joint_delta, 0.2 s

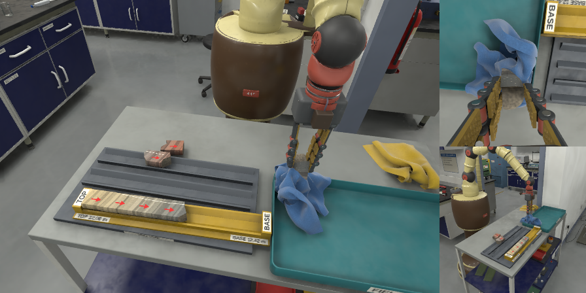R joints -13 18 50 68 0 44 6, 631 139 138, 0 0 -100, 12 -99 0, 32. Torso joints 275. Base. Camera 1110 5 583, -74 -9 -67, -15 99 3

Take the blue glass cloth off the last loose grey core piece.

R489455488517501544510490 T495 B500500500
